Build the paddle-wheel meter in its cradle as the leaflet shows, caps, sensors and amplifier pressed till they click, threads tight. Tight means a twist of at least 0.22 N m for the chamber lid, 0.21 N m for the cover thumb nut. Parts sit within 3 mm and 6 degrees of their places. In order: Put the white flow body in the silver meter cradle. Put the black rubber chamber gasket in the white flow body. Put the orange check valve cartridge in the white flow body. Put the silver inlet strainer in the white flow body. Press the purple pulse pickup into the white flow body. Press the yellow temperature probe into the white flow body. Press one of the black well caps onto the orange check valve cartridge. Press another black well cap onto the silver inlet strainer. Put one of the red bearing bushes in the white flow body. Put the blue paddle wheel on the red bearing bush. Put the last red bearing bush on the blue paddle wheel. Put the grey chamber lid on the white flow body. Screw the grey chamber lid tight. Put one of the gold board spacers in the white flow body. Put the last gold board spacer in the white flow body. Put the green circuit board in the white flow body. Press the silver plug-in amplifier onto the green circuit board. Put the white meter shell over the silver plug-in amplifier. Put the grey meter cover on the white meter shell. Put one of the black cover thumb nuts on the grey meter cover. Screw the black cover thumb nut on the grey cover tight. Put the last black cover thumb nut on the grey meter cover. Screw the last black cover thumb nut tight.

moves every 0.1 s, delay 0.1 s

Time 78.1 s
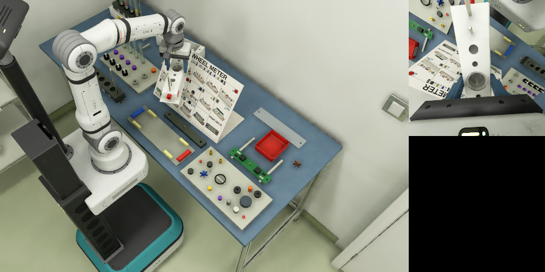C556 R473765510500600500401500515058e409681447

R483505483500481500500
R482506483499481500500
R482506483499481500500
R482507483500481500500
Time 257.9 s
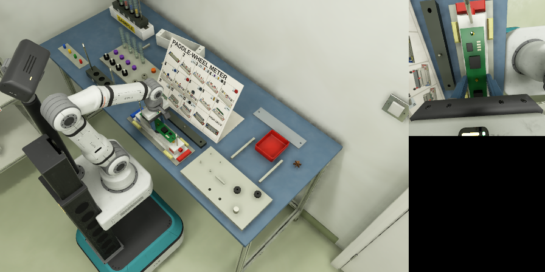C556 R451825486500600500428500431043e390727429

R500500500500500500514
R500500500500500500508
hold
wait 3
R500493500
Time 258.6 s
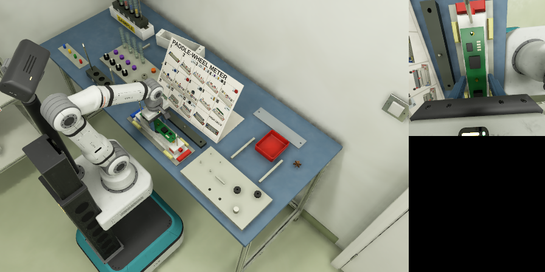C556 R451825486500600500428500431051e390727429

R501484499
R506470494
R512461486500500500483
R520462476
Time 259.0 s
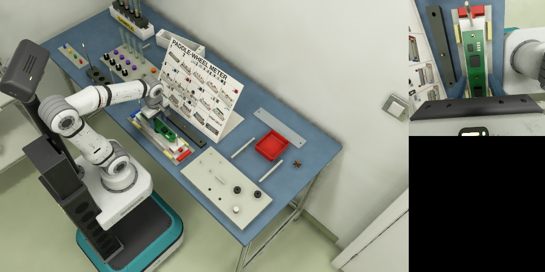C556 R452818485500600500428500431051e387728427

R527470468
R533479463
R535487460
R536493458
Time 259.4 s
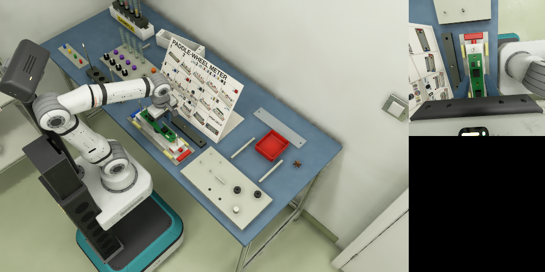C556 R462805474500600500428500431034e381728432

R536497457
R537501457
R537504457
R537506457
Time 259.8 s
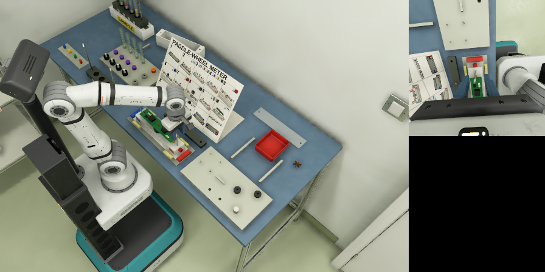C556 R477803457500600501428500431034e388726442

R537507457
R537509458
R537511458
R537512458
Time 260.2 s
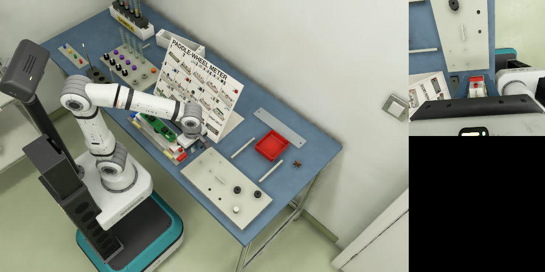C556 R492806440499600501428500431034e403724446

R536513458
R536515459
R536516459
R536517460
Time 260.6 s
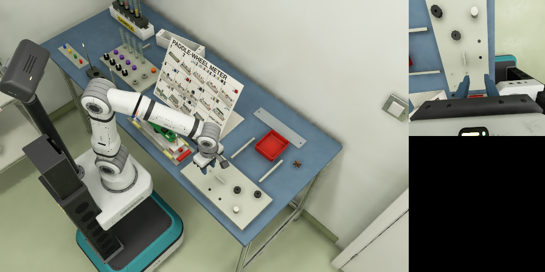C556 R507811423500600501428500431034e421725442

R535519460
R535521460
R534522461
R530523467
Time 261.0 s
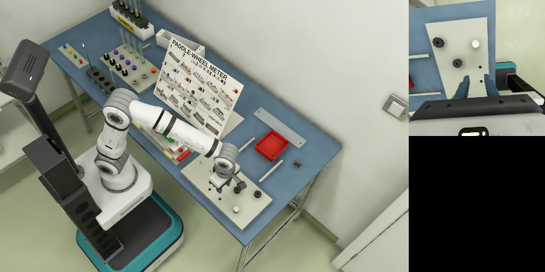C556 R522818406500600500428500431034e438729434

R524522473
R516518483
R509512490
R503507496
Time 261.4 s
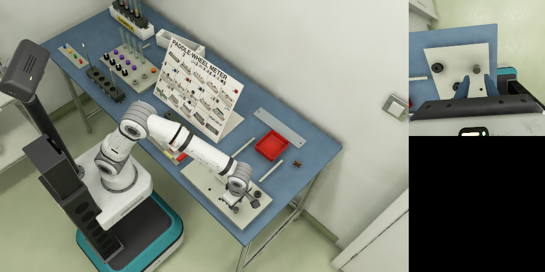C556 R532826395500600500428500431034e451736427

R501504499
R501502500
hold
R500500500
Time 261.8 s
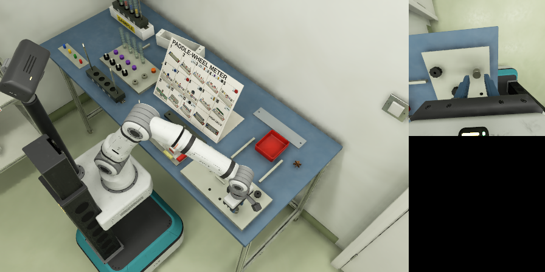C556 R533828394500600500428500431034e452736427

hold
hold
hold
R500506500
R500512500
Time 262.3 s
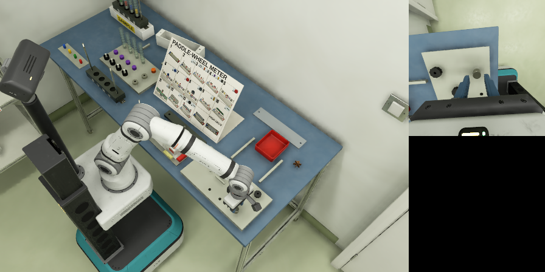C556 R533828394500600500428500431034e452736427

R500517500
R499517501
R499513501
R500507500
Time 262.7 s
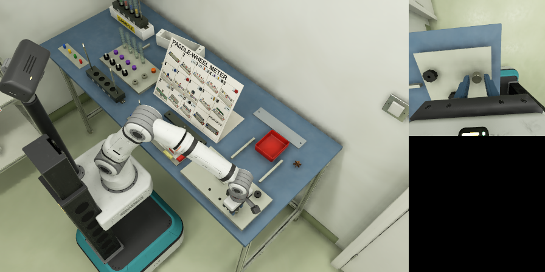C556 R532835394500600500428500431034e454738426

hold
hold
R500500500500500500479
hold
hold
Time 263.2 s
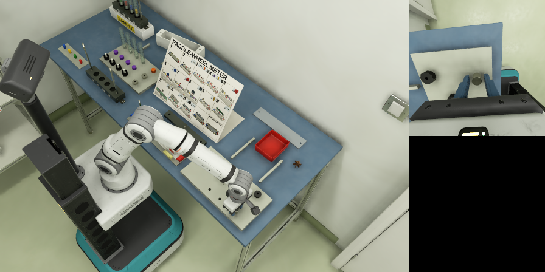C556 R532836394500600500428500431034e454738426

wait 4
R500499500500500500490
hold
hold
R500500500
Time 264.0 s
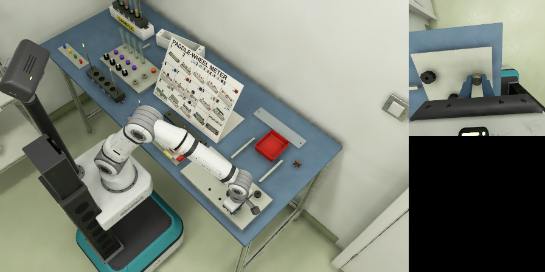C556 R533836394500600500428500431020e454738426

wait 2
R499493500
R498485502
R491475510
R483470520
R475468529
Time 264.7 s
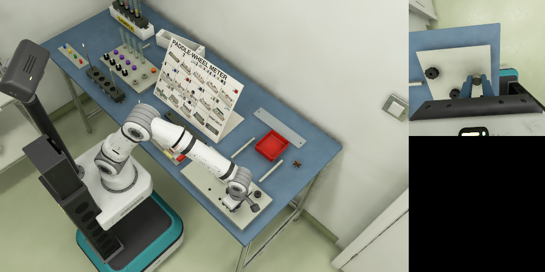C556 R531831396500600500428500431020e451736427

R470471535
R467475538
R466477539
R465480540
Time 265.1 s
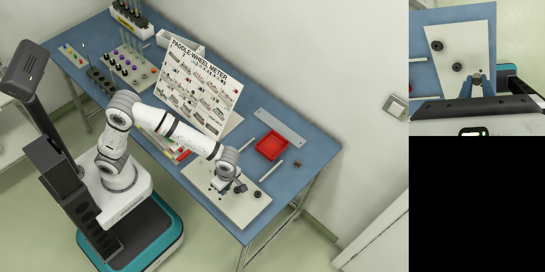C556 R519819409501600500428500431020e436729436

R465482541
R465483541
R465484541
R464486541
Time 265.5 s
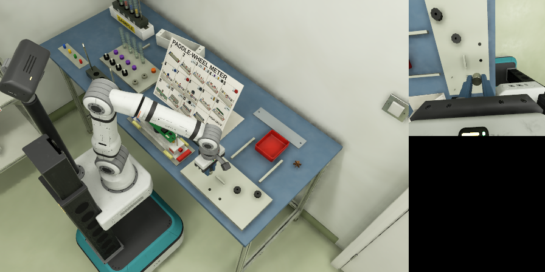C556 R505811425501600499428500431020e418724443

R464487541
R464489542
R464490542
R463492543
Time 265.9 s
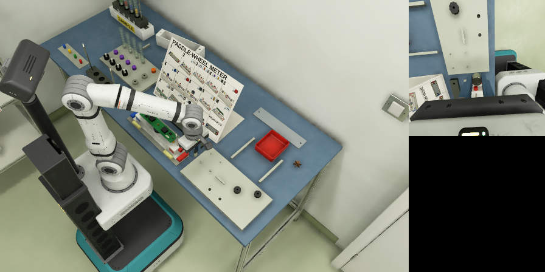C556 R490806442501600499428500431020e400724446

R463493543
R463495543
R464498543
R464501543
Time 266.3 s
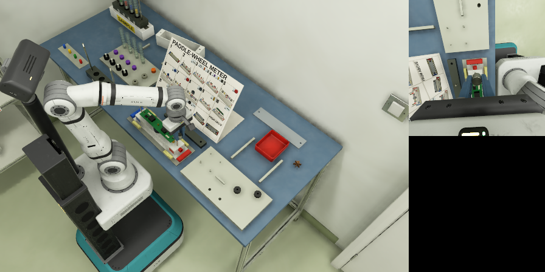C556 R475803460501600499428500431020e385726441

R464505543
R464511542
R467518540
R474525532
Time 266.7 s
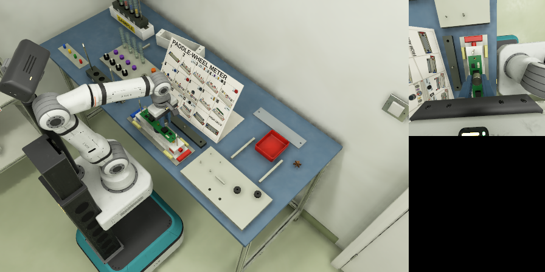C556 R460805477501600499428500431020e381729430

R482529522
R490525512
R496517505
R500510502501500500500
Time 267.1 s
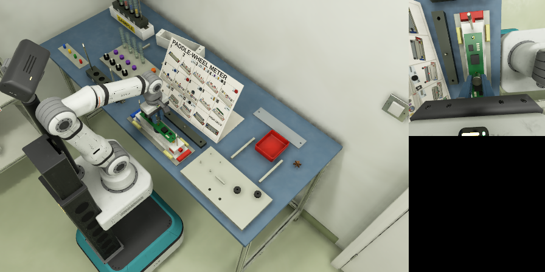C556 R451815486500600499428499431020e387728426

hold
R501502500
hold
hold
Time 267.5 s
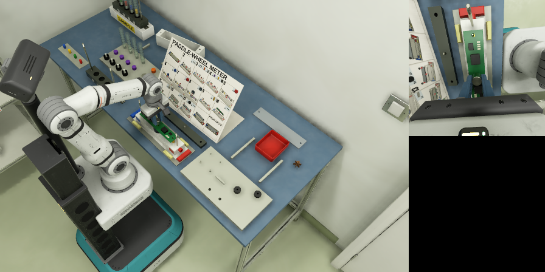C556 R451818486500600500428500431020e387728427

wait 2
R500501500
R500503500
R500505500
R500506500
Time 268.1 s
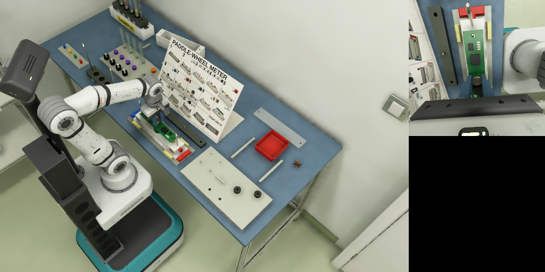C556 R451819486500600500428500431020e387728427

R500506499
R500506499
R500506500
R500506500
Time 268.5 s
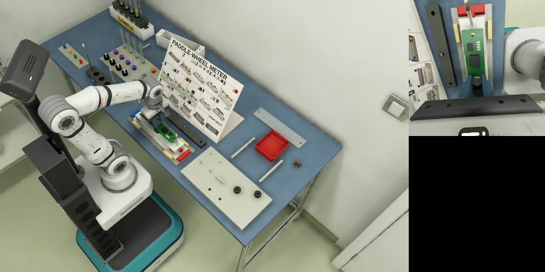C556 R451822486500600500428500431020e388727428

hold
hold
R500500500
hold
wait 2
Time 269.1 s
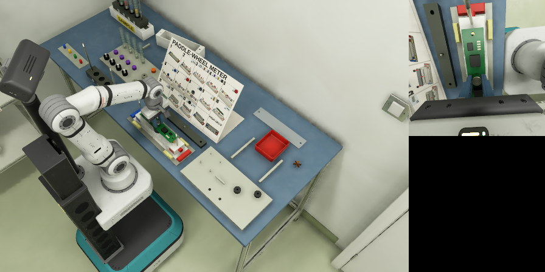C556 R451822486500600500428500431020e389727428

R500500500500500500514
R500500500500500500509
hold
hold
hold
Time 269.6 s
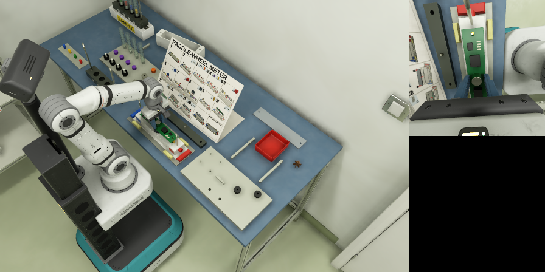C556 R451822486500600500428500431030e389727428

hold
R500499500
R500495500e500495500
R500490500e500490500
R501484500e500483501
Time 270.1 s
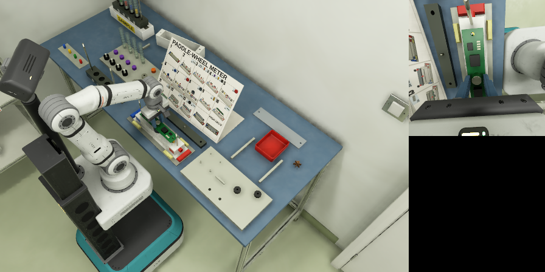C556 R451821486500600500428500431029e388727428

R500480500e500480500
R500475500e499478499
R500473500e498479498
R500475500e499479499
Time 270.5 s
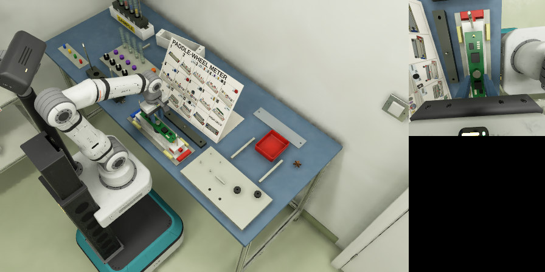C556 R451812486500600500428500431029e388719428

R500478500e500478500
R500479500e501478501
R500478500e500478500
R500478500e500478500
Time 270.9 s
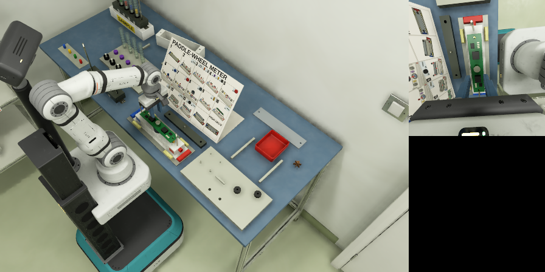C556 R451802486500600500428500431029e388710428

R500479500e500478500
R500479500e500478500
R500478500e500478500
R500478500e500478500
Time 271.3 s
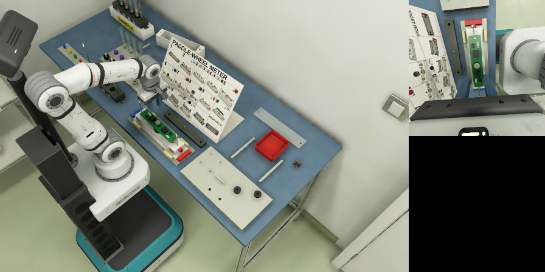C556 R451793486500600500428500431029e388701428

R500479500e500478500
R500479500e500478500
R500478500e500478500
R500477500e500478500
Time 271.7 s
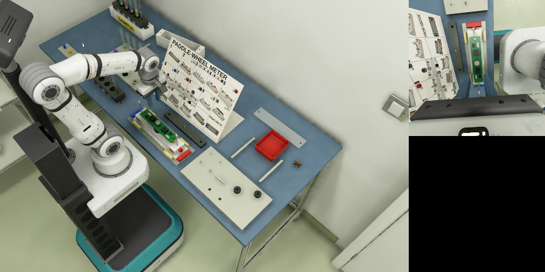C556 R451784486500600500428500431029e388692427

R500478500e500478500
R500478500e500478500
R500479500e500478500
R500481500e501478501
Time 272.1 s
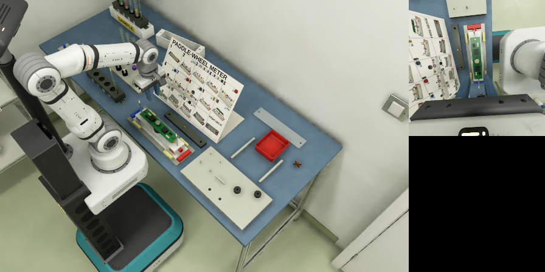C556 R451775486500600500428500431029e388683427

R500485500e502478502
R500491500e502485502
hold
R500499500
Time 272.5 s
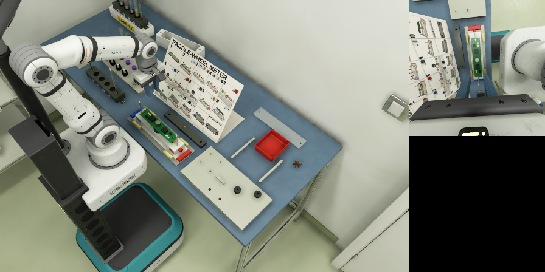C556 R451770486500600500428500431029e389675428

hold
hold
hold
R501494506
R502489515500499500500
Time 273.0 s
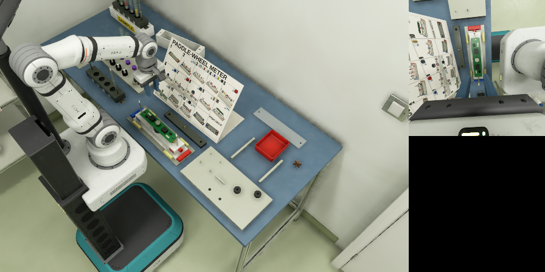C556 R451770486500600500428500431029e389675428

R504487531500498500500
R506489546500497500540
R508492555500497500540
R508496558500497500540
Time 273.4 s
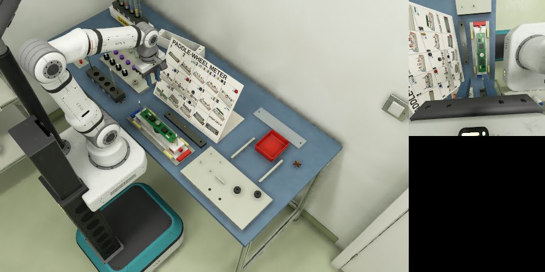C556 R452765498500600500429500429030e396673432

R508498558501497500535
R508500559501497500500
R508502559501497500500
R508504559501497500500
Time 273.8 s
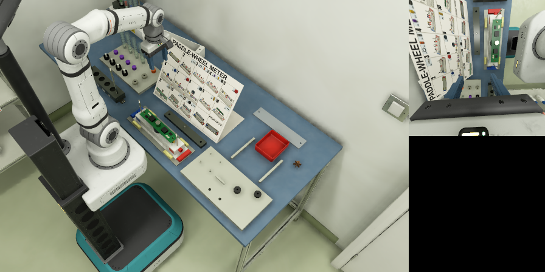C556 R456764521500600499433500426066e409671449

R508505558501497500500
R508506558501497500500
R508508558501497500500
R508510558501497500500
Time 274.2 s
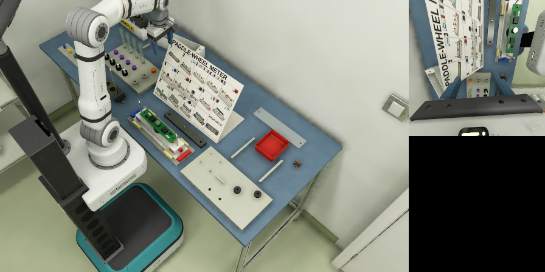C556 R459766545500600499436500423074e419675468

R508511557501497500500
R508512557501497500500
R508515557501497500500
R508517556500497500500
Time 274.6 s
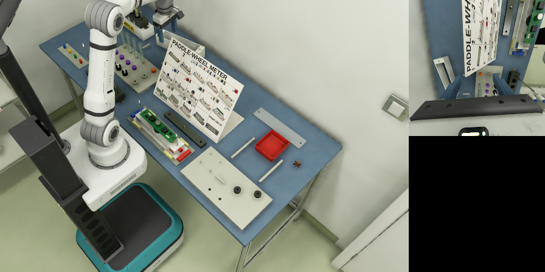C556 R462770569500600500439500421074e426683488

R508520555500497500500
R508522554501497500500
R508525552501497500500
R508528551
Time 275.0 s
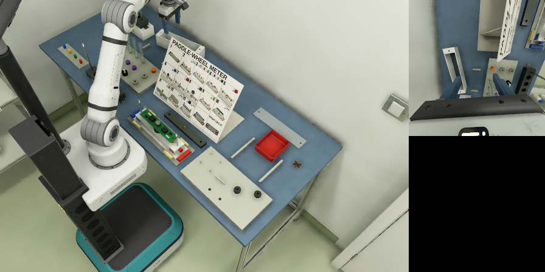C556 R464778592500600499443499418074e432697508

R507533549501498500500
R506537545501497500500
R506542539
R506546533501498499500
